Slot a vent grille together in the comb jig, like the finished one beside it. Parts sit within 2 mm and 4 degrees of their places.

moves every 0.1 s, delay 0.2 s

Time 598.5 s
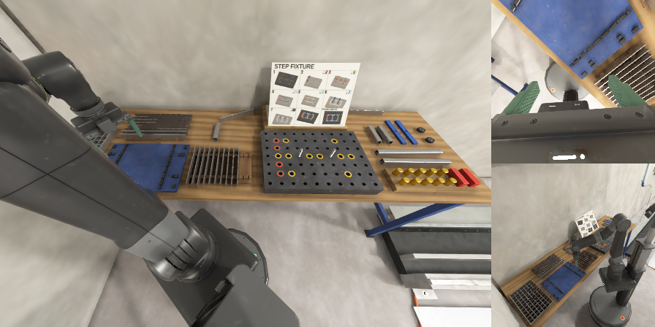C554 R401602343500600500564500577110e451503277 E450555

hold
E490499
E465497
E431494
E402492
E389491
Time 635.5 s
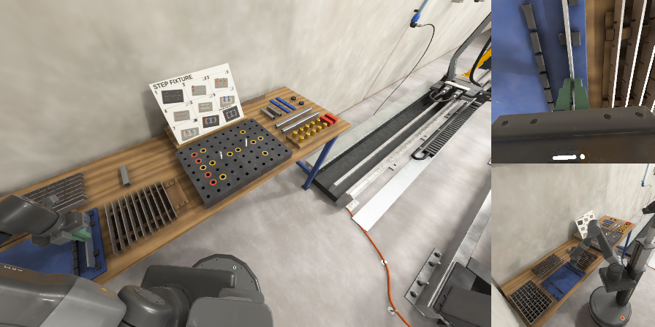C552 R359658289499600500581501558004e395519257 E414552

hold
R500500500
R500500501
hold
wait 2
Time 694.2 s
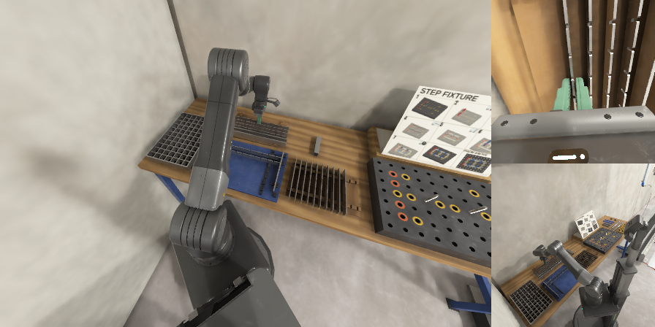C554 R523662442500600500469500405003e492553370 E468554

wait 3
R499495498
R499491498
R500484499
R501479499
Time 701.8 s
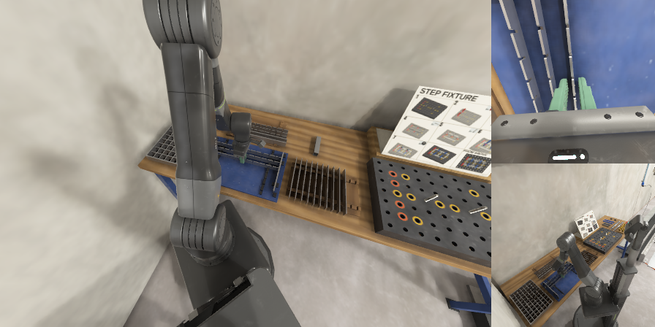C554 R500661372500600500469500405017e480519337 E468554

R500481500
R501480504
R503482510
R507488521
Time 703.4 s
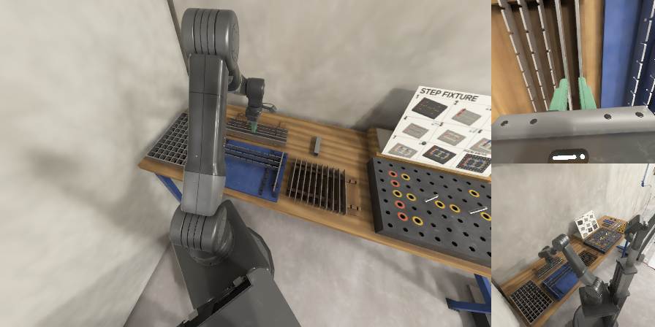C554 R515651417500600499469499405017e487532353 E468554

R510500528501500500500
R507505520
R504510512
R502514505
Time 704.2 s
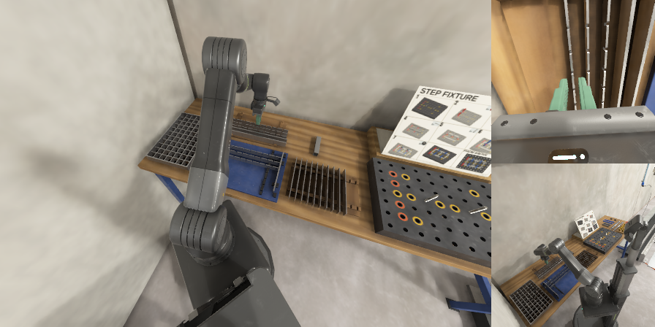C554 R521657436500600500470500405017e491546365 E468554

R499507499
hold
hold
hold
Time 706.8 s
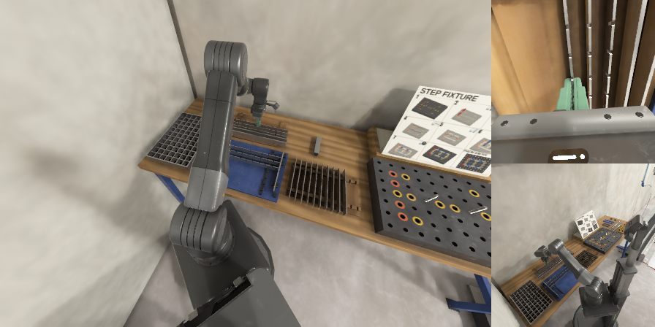C554 R521661436500600500469500405003e491548367 E468554

R500478498
R499475497
R499475495
R495481486
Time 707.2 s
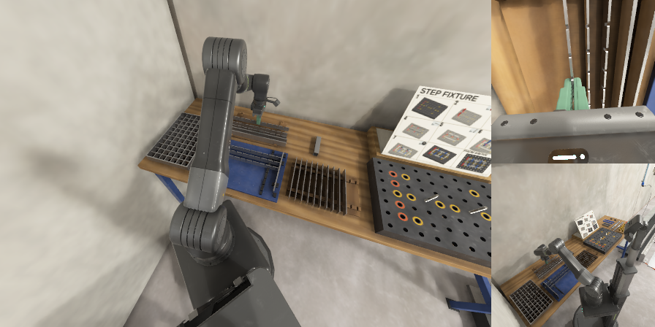C554 R521656436500600500470500405003e490545365 E468554

R492489475
R488495464
R486497457500500501500
R484498454
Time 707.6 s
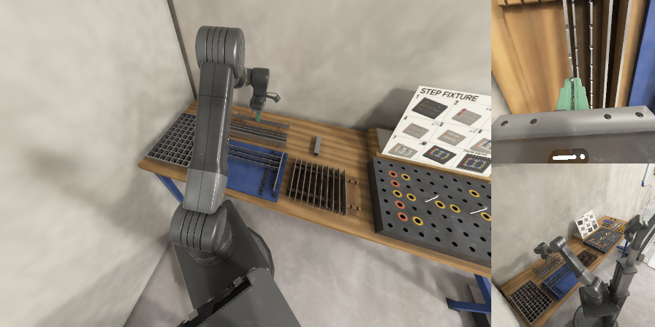C554 R520648430500600500470500405003e489538359 E468554

R484498453
R484499452
R484499452
R484499453
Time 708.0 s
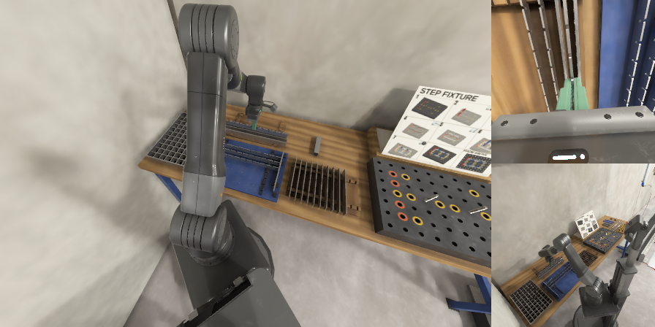C554 R513648412499600500470500405003e486527348 E468554

R484498453500500501500
R485499453
R485499454
R485500457
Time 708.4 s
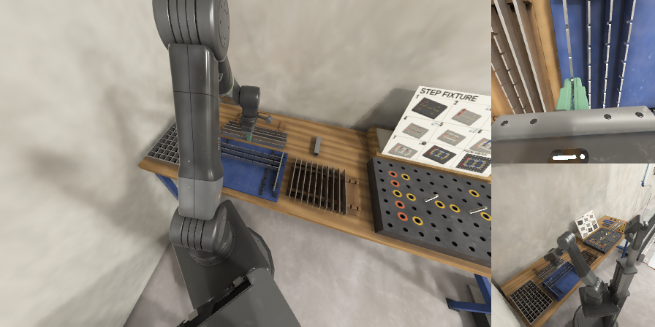C554 R507648392499600501470500405003e482519336 E468554

R486500460
R488500468
R491501475
R494503483
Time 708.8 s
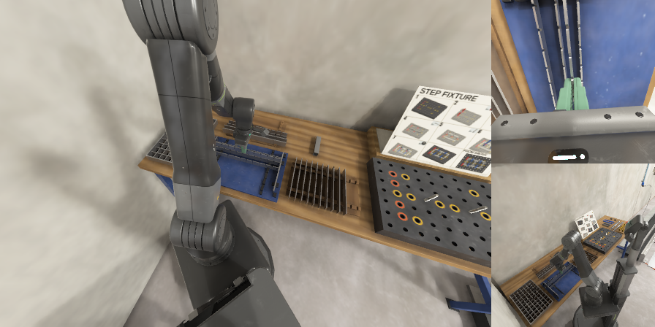C554 R501648374499600501470500405003e479513326 E468554

R496504488
R497504492
R497504494
R498502496
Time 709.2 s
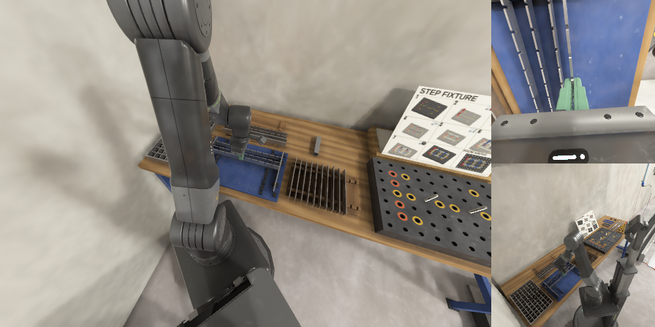C554 R498649366499600500470500405003e478511322 E468554

hold
hold
hold
hold
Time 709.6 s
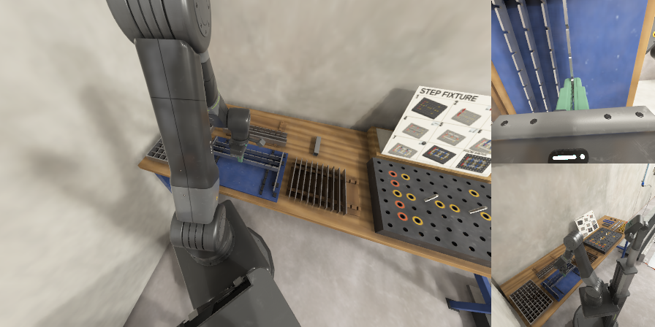C554 R498650364498600500470500405003e478511323 E468554

hold
R499500499
hold
R500500500
R500500500
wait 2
R499501499
R500503499500501501500
R500504499
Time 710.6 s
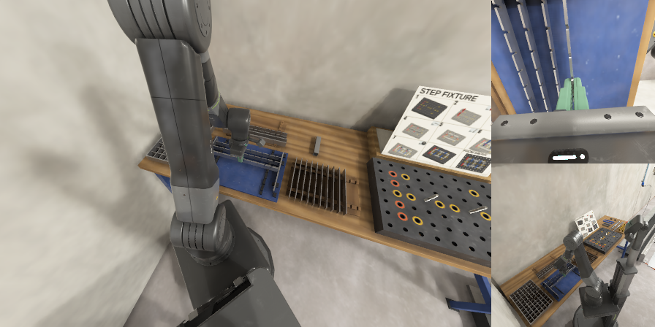C554 R498650364498600500470500405003e478511323 E468554

R500503499
R501502498
hold
R501502499
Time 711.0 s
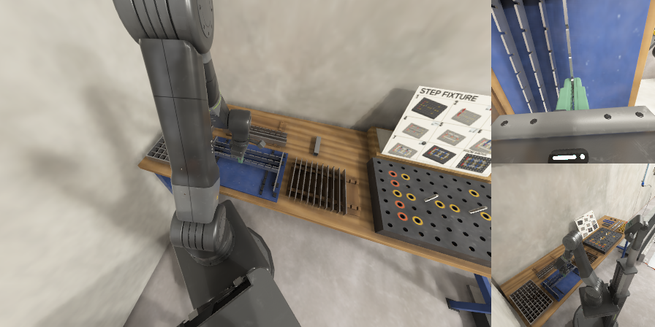C554 R498652364498600500469499405003e478512325 E468554

R500503500500500499500
R500504500
R499504499500500499500
R499506499500500499500
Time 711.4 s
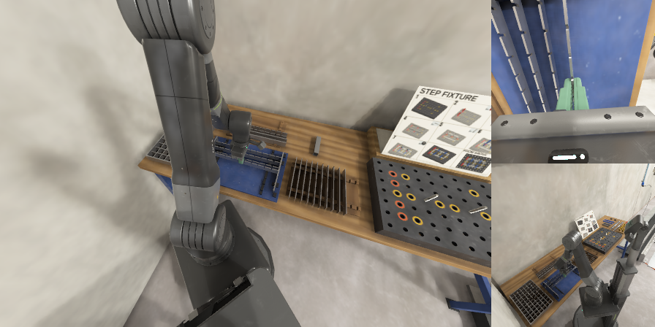C554 R498653364498600500469499405003e479513326 E468554

R499506499
R499506500500500499500
R499505499
R499505499
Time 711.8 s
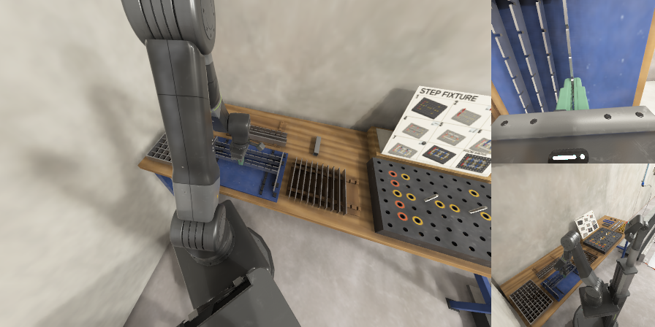C554 R498656364499600500469500405003e479514329 E468554

R500504499
R500504499
R500504499
R500504500
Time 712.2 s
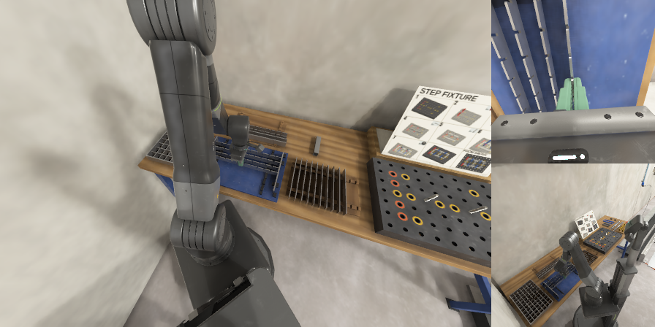C554 R498658364500600500469500405003e478515331 E468554

R499504500
hold
hold
hold
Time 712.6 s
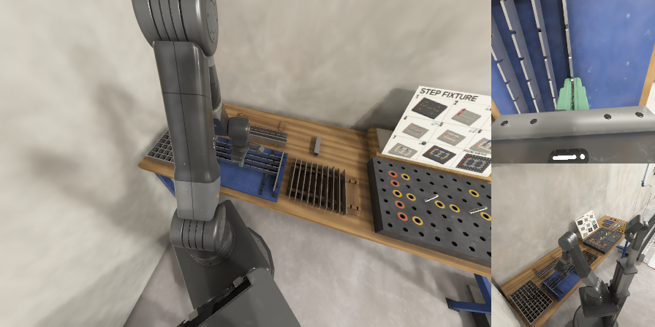C554 R498660364500600500469500405003e479516333 E468554

R501499499
hold
hold
hold
R500500499500500500514
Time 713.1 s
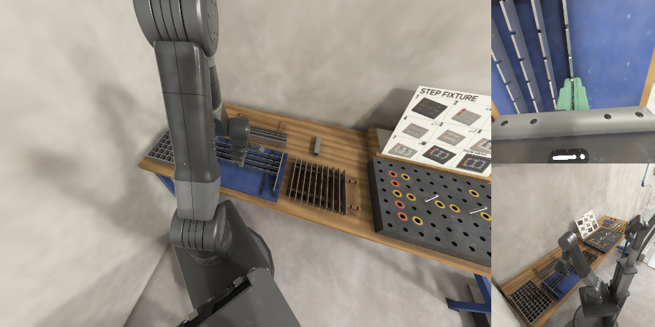C554 R498660364500600500469500405003e479517333 E468554

hold
hold
hold
hold
hold
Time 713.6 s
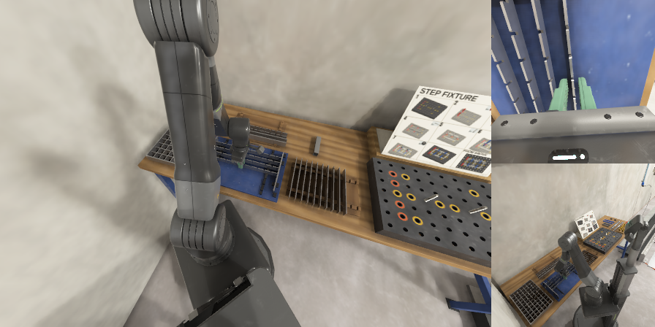C554 R498660364500600500469500405017e479517334 E468554

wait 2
R499496500
R499492499
R500486499
R500481500
R502480506
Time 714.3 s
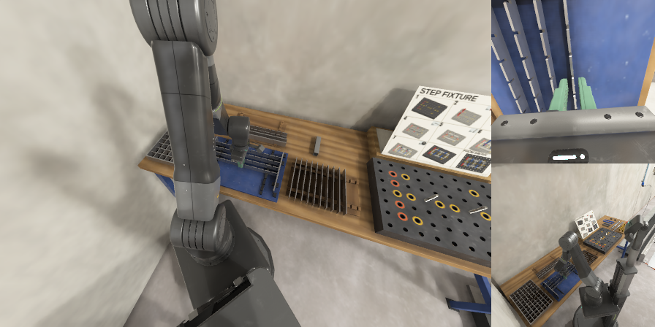C554 R498658364500600500469500405017e479516332 E468554

R504483513
R507490523
R510496532
R513500539
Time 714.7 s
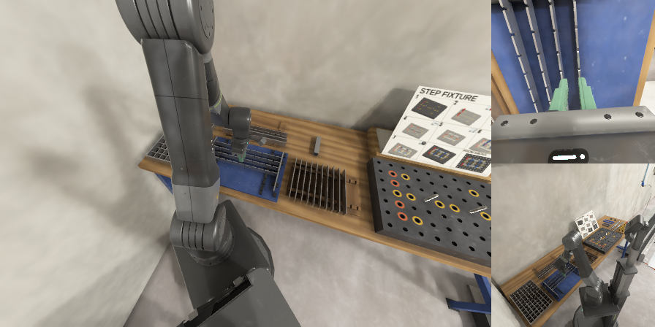C554 R500651368500600500469500405017e479513326 E468554

R514500543
R514500544
R514499543
R514499542
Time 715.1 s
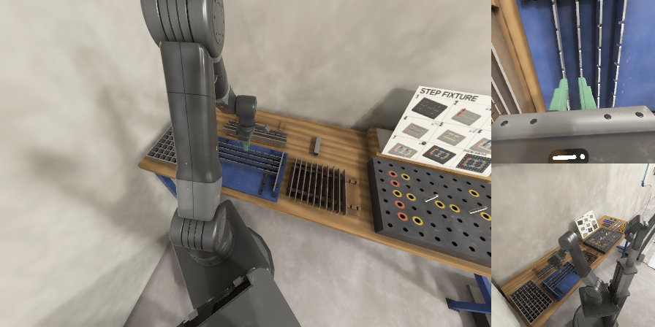C554 R505651385500600499469499405017e481517334 E468554

R514499542
R514499542
R514499542
R513500541
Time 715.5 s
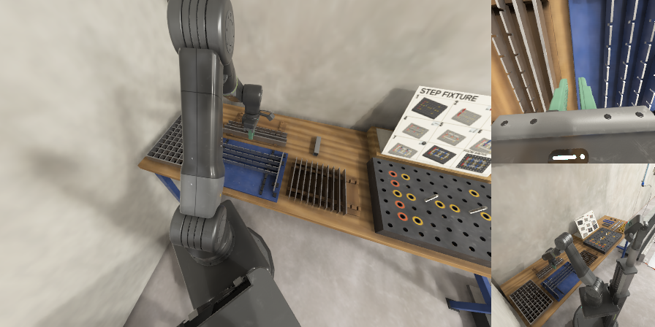C554 R511650404500600499469499405017e484524344 E468554

R513500540
R512500536
R510500530
R506505520
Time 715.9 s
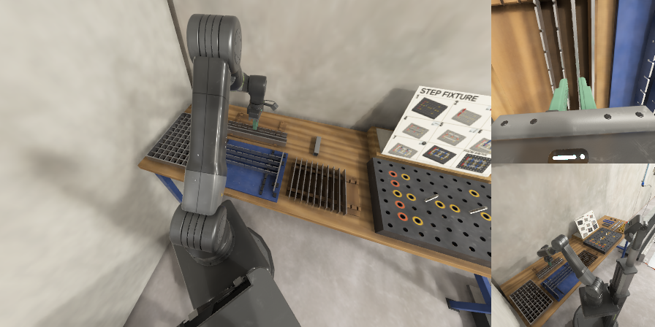C554 R517651422500600499469499405017e487533354 E468554

R503511511
R501514504
R500515500
R500514499501499500500
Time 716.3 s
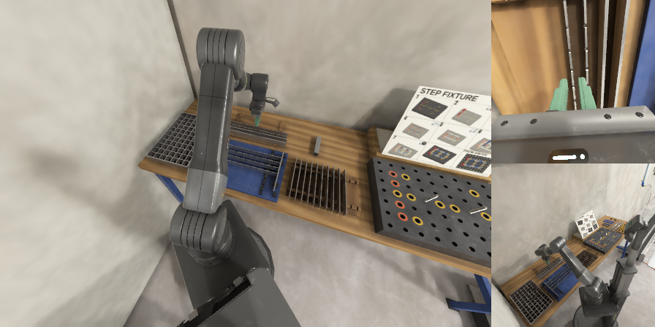C554 R519654430500600499469499405017e489540361 E468554

R500512499
R500509499
R499507498
hold
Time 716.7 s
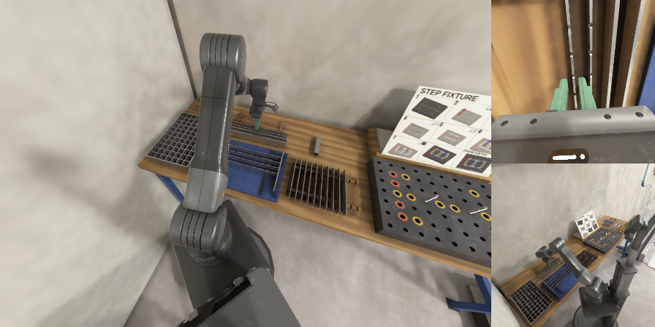C554 R520660430500600500470500405017e490543363 E468554

hold
R500499499
hold
R500499499500500500493
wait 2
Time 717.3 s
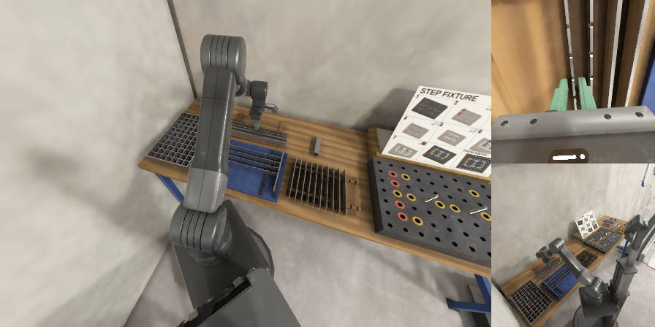C554 R519662430500600500470500405017e490544364 E468554

hold
hold
hold
R499499499500500500491
hold
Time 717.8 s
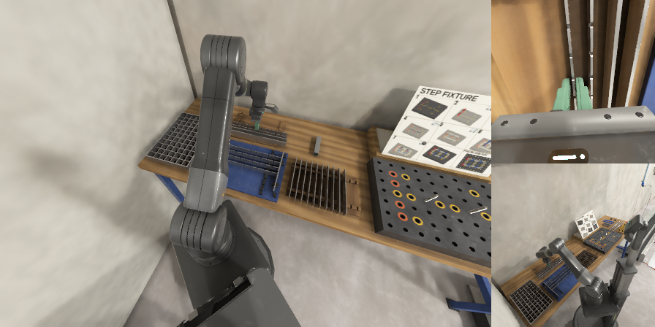C554 R519662430500600500470500405009e490544364 E468554

hold
R500499499
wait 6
R500495499
R500491499
R500485499
